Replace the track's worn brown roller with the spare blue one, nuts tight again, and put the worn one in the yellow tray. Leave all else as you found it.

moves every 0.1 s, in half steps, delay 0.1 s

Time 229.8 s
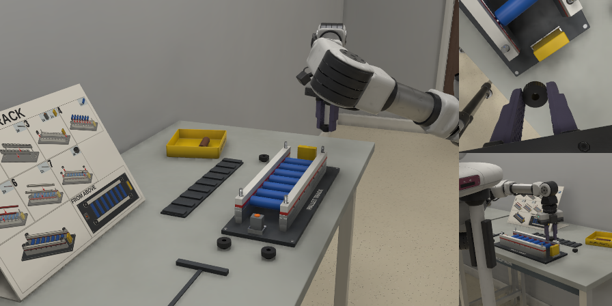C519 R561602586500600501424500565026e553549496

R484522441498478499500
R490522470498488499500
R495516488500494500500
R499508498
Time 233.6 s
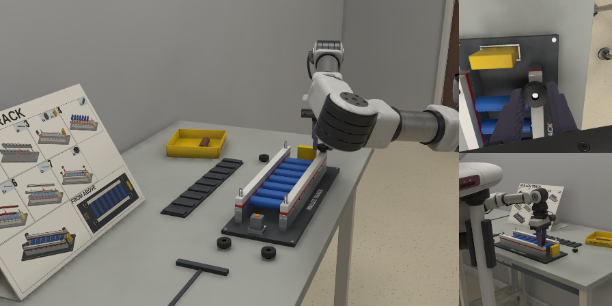C519 R559611577500600499591500458026e552566488

R502500501500628500500e501496496
R502500499500628500500e501502498
R504500499500626500500e503492497
R504500499500626500500e501500498
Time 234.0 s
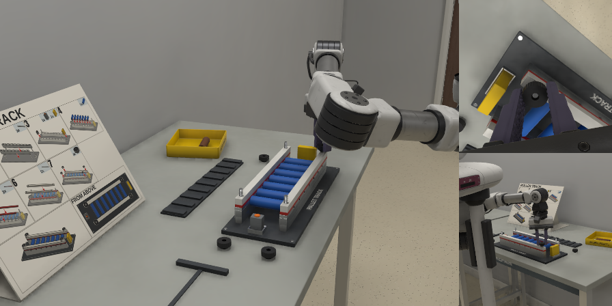C519 R558611577499600500525500403026e552566488

R502500499501628498500e500502500
R502500499501628498500e501502498
R502500499500628500500
R505502497500628500500e501502498
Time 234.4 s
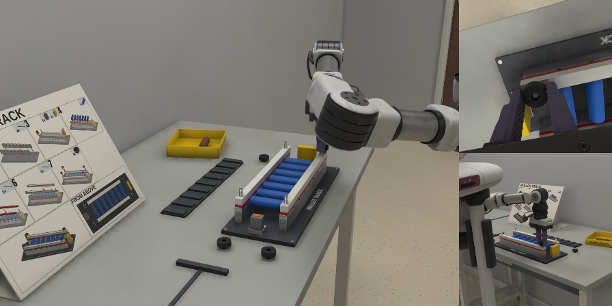C519 R558611577499600501441500419026e552566488

R505502497498620499515e500498500
R505502497498582499511
R503502497499538498500
R502500499500510500500
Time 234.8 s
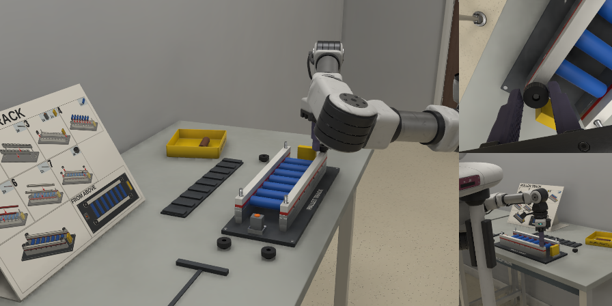C519 R559611577500600501406500466037e551567488

hold
hold
hold
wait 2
R500500500500450500500
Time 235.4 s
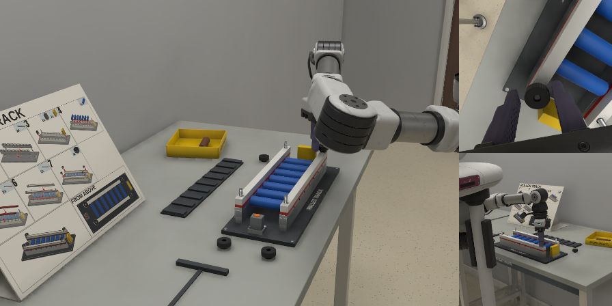C519 R559611577500600501406500467037e551567488

R500500500500402500500
R500500500500376500500
R500500500500374500500e517448492
R500500500500372500500
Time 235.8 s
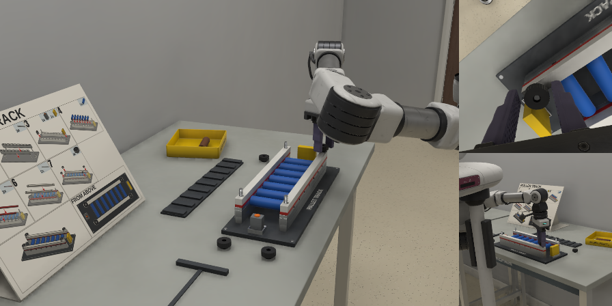C519 R559611577499600500445500417037e554559487

R500500500500372500500
R498500499502372501500e511476497
R498500499502372501500e507486496
R500500500502374499500e501504496
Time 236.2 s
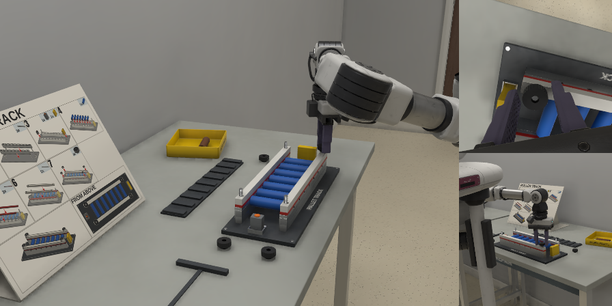C519 R559611577499600500530500405037e556552486

R500500500501374498500e502496501
R500500500500374500500e500500500
R500500500500372500500e502494501
R500500500500372500500e496510499
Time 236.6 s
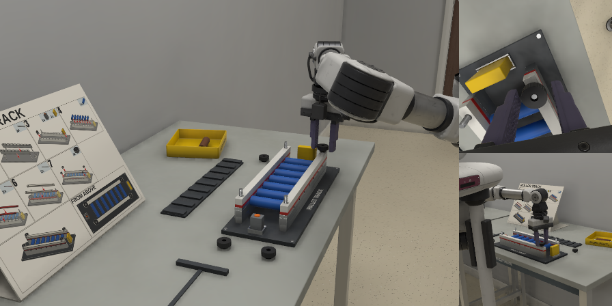C519 R559611577500600500593500463037e557552487

R500500500500372500500e502496501
R500500500500374500500e498504501
R501500498500374500500e504492499
R500500500500372500500e498504499
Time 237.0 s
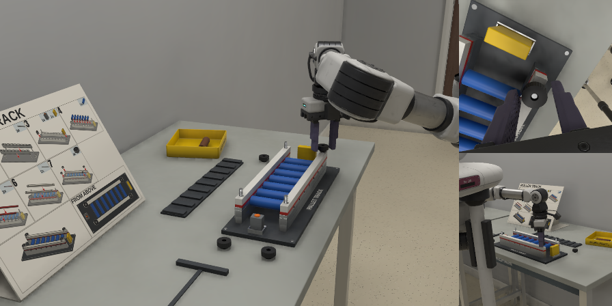C519 R559611577500600500588500548037e557552486

R500500500500372500500e499500502
R499498502500374500500e496506501
R500500500500374500500e500500500
R500500500500372500500e500502500
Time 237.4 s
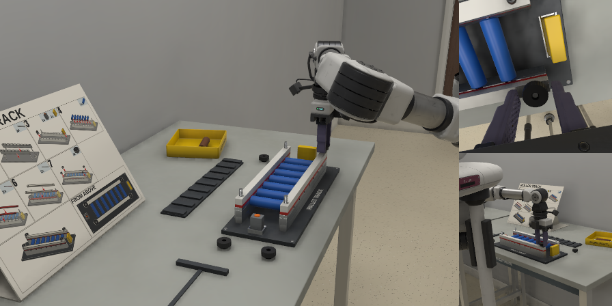C519 R559611577501600500518500598037e556552487

R501500498500372500500e504494501
R500500500500372500500e500500500
R500500500500380500482
R500500500500420500500
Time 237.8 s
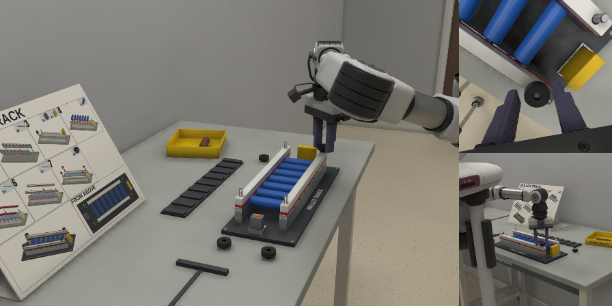C519 R559611577500600500435500576037e557551487

R500500500500462500500e504490501
R500500500
hold
hold
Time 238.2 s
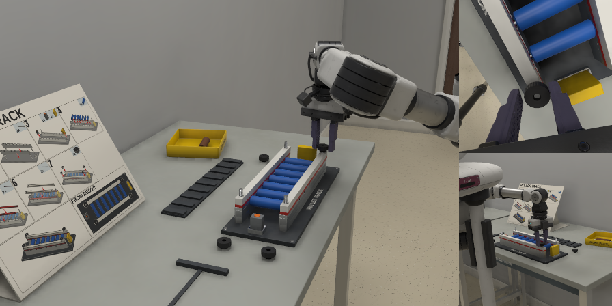C519 R558611577500600501417500556027e557550487

hold
R502500499498500499491
hold
hold
R502500499501550498500
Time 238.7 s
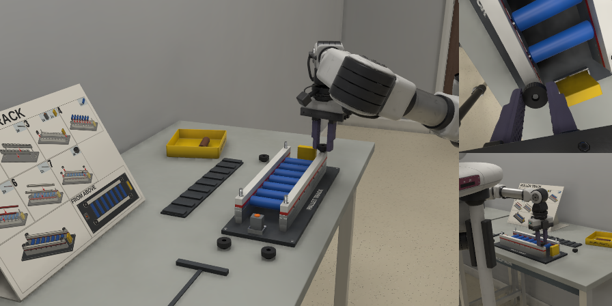C519 R558611577500600500417500556026e557549487

R501500498499600498500
R502500499498628499500
R502500499500628500500e480556505
R502500499500628500500
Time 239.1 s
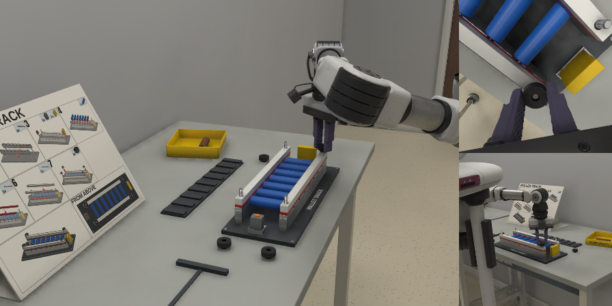C519 R558611577500600500468500595026e554558487

R502500499500628500500
R502500499500630500500
R502500499498630499500e494516505
R502500499498630499500
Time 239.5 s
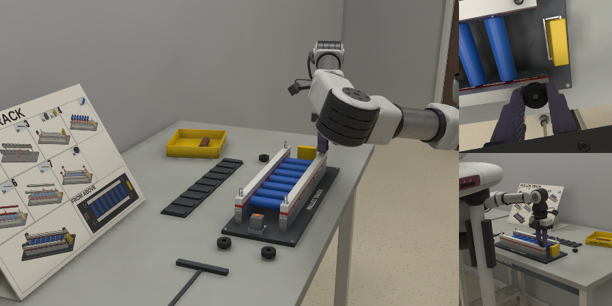C519 R558611577500600500553500585026e552565488

R503500497498628499500e501500498
R503500497498628499500e501498498
R502500499498628499500e501496498
R502500499498630499500e501496498
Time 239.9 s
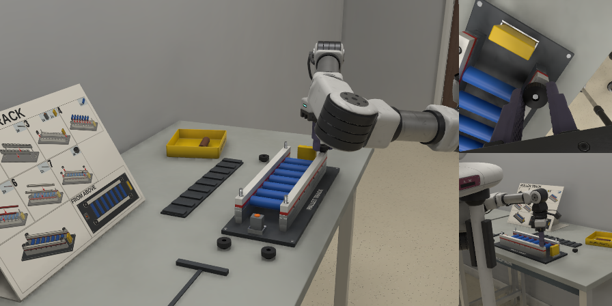C519 R559611577499600500599500513026e552566488

R501500498498630499500
R501500498498628499500e500498500
R501500498500628500500e501502498
R501500498500628500500e502494499
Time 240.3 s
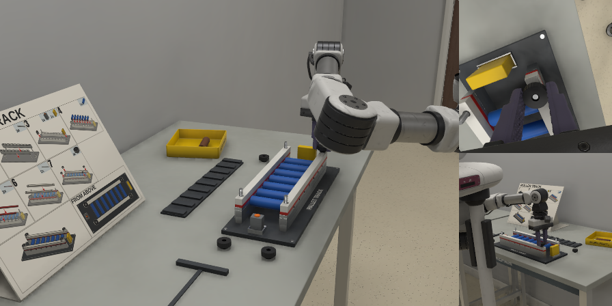C519 R559611577500600500572500431026e552566488

R501500498500628500500e501498496
R501500496499628502500e500504500
R501500496499628502500e502494499
R501500496500628500500
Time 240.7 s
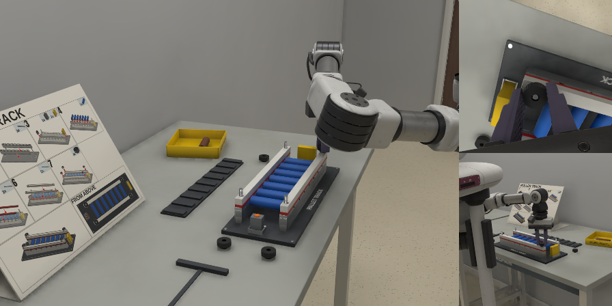C519 R559611577499600501492500400026e552566488

R502500499500628500500e502492499
R502500499500628500500e500500500
R502500499500620500515
R503500497498582499511
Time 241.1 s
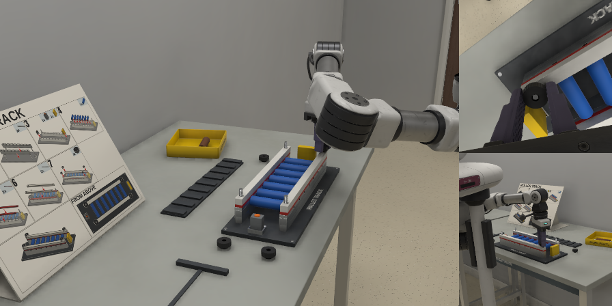C519 R558611577500600501418500443026e551567488

R503500497500538500500
R503500497500510500500
hold
hold
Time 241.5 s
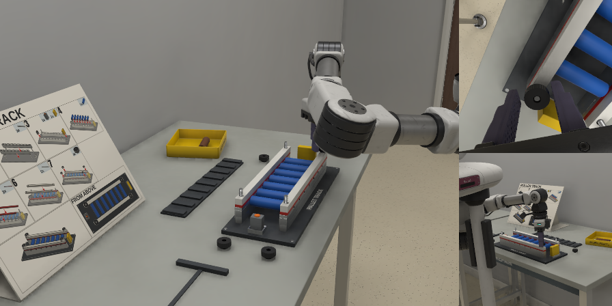C519 R559611576500600501406500467037e551569488

hold
hold
R499500502500450500500
R499500502500402500500
R500500500500376500500
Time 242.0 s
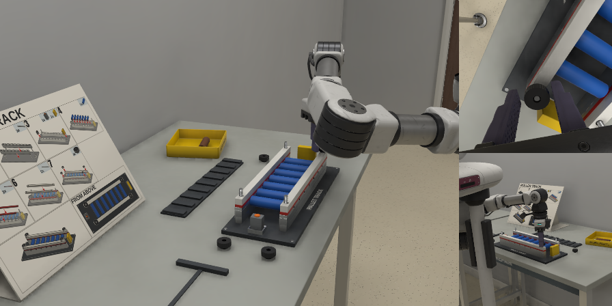C519 R559611577500600501415500448037e552566488

R501498498500374500500
R500500500500372500500
R500500500500372500500
R500500500501372498500e522444496
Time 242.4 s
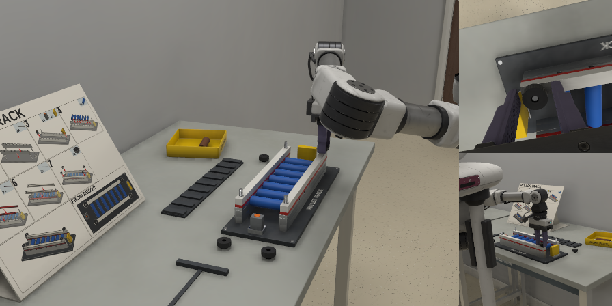C519 R559611577499600500486500401037e555557487

R499498498501374498500e514468494
R500498500500374500500e507484498
R500500500500374500500e500500500
R500500500500372500500e502496501
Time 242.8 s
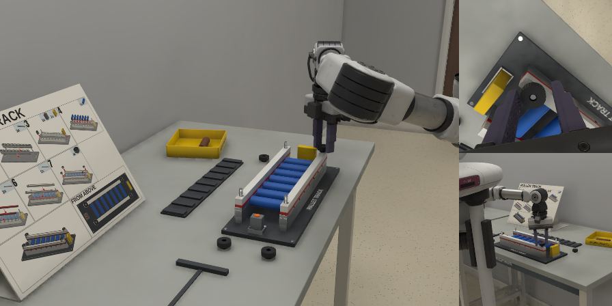C519 R559611577500600499568500426037e557552486

R500500500500372500500e496508499
R498500499500372500500e501496502
R499502502500374500500e498504501
R500500500499374502500e502494501
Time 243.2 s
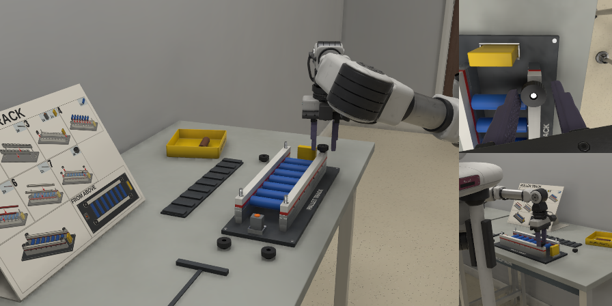C519 R559611577500600499600500506037e557551486

R500500500499374502500e498504501
R500500500500372500500e500500500
R499502502500372500500e496508499
R500500500500372500500e502496501
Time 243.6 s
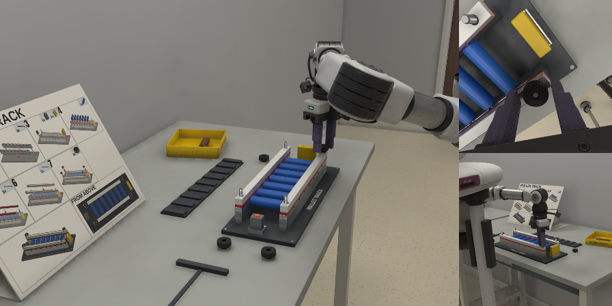C519 R559611577501600500558500581037e556552487

R500500500500372500500e500500500
R501500498500372500500e502494499
R500500500500374500500e498504499
R500500500500374500500e506488502
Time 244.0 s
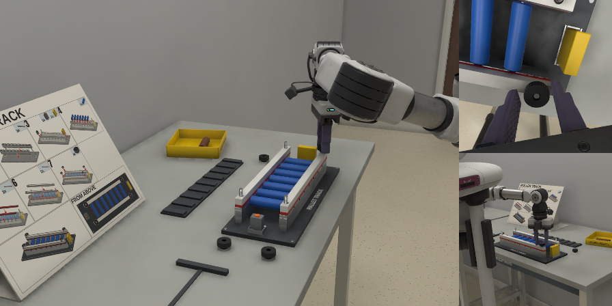C519 R558611577501600500473500596037e557552486

R502500501500380500482
R500500500500418500500
R500500500500462500500
hold
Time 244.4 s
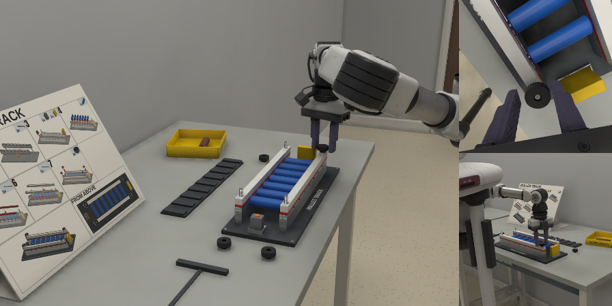C519 R559611577500600501418500558037e559546487

hold
hold
hold
hold
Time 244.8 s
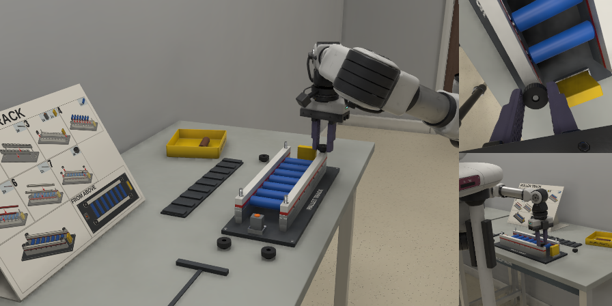C519 R558611577500600501417500556027e559546487

hold
R502500499498550499490e487526500
R502500499498600499500
R502500499500626500500
R504500499500628500500
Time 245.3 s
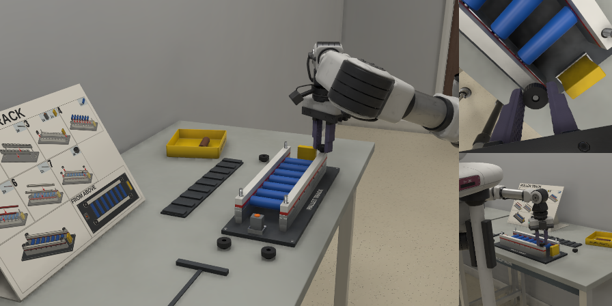C519 R558611577500600500457500590027e556553487

R504500499498630499500e478556504
R504500499500630500500
R504500499500630500500
R503498497498630499500
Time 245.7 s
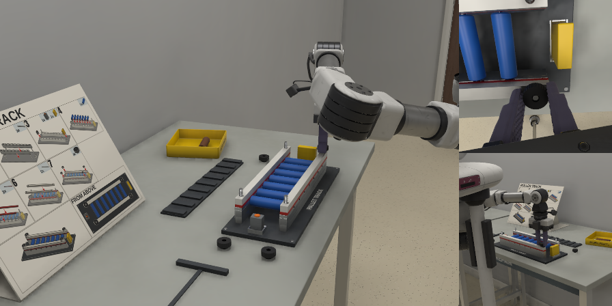C519 R558611577500600500543500590027e552563487

R503498497498630499500e496514501
R503498497498630499500
R505498497498630499500e499500502
R503498497498630499500e500498500
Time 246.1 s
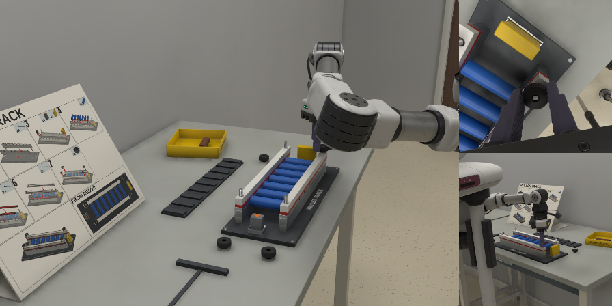C519 R559612577500600500597500524027e551567488

R503498497500630500500e501504498
R503498497500630500500e502494499
R503498497499630502500
R501500496499630502500e502496501
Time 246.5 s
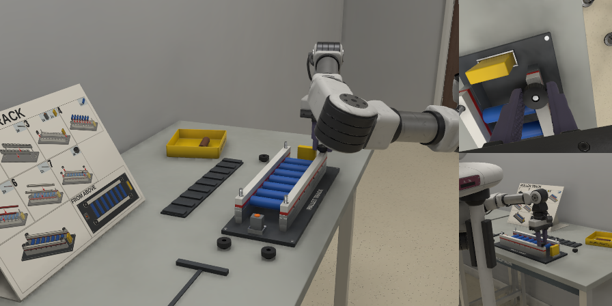C519 R559612577500600500580500440027e552567488

R501500496499630502500e502498501
R503500497500628500500e501502498
R503500497500628500500e501500496
R502500499500630500500e498506499
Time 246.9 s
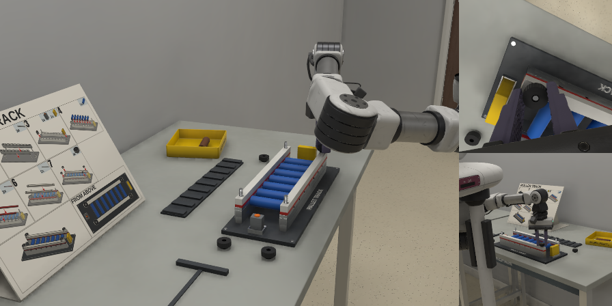C519 R559612577500600500504500400027e552567488

R502500499500630500500e502492499
R502500499500630500500
R502500499500630500500e495520503
R502498499500622500514
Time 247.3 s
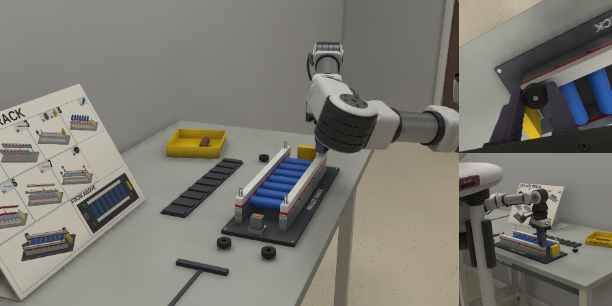C519 R559612577500600500425500434027e551569488

R502500499500584500510
R502500499500540500500
R501500498500512500500
hold
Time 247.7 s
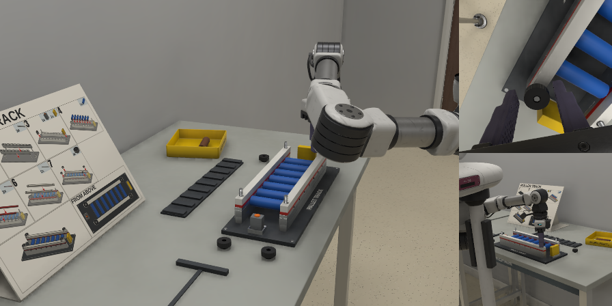C519 R559612577500600500406500466037e550572489

R500500500
hold
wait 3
R500498500500452500500
R500498500500402500500
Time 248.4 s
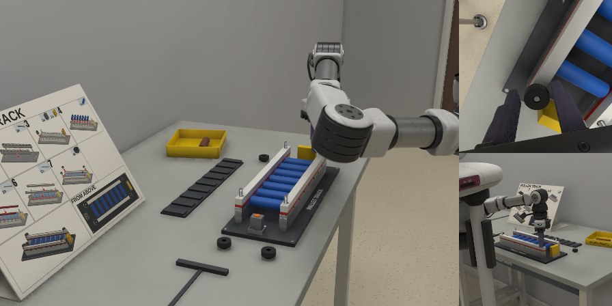C519 R559612577500600500410500457037e551571489

R500498500500374500500
R500500500500374500500
R500502500500374500500
R500502500500372500500
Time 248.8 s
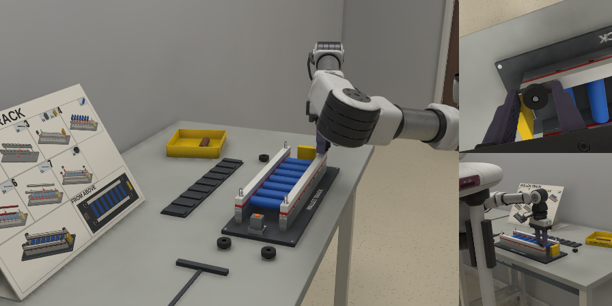C519 R559612577500600500475500403037e553562487

R500500500500372500500
R500498500500372500500
R500498500500374500500
R500500500502374501500e509480498
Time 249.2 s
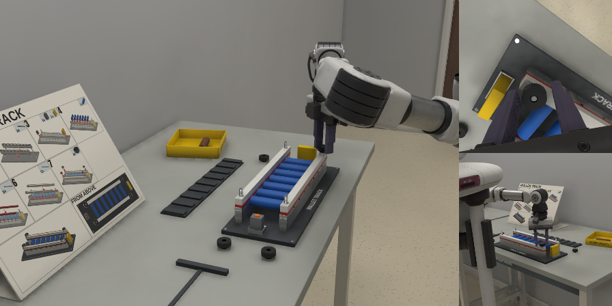C519 R559611577500600499559500420037e557552487

R500500500502374501500e501502498
R500500500500372500500e496508499
R500500500500372500500e499502502
R500500500500372500500e500500500
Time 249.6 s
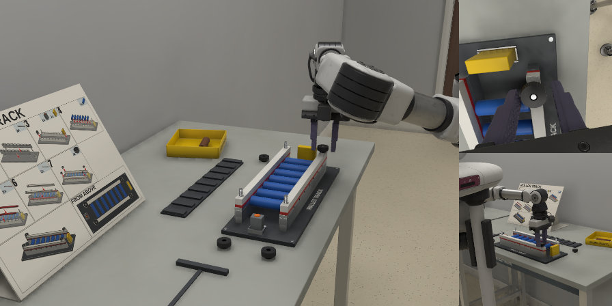C519 R559611577500600499600500495037e557552487

R500500500500374500500e500498500
R500500500500374500500e500498500
R500500500500372500500e498506501
R500500500500372500500e500500500
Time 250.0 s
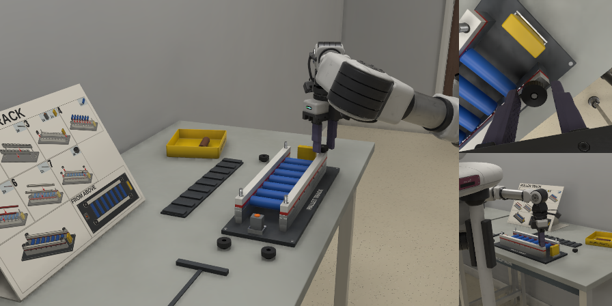C519 R559612577500600500567500574037e556552487

R500500500500372500500e498504501
R500500500500374500500e502496501
R500500500500374500500e498506499
R500500500500372500500e502496501
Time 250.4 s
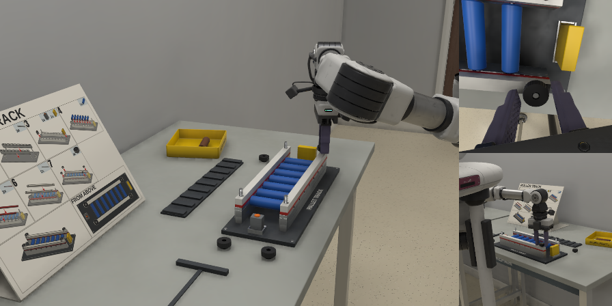C519 R559611577501600500485500599037e556552486

R500500500500372500500e499502502
R498500499500380500482e502496501
R500500500500420500500
R500500500500462500500
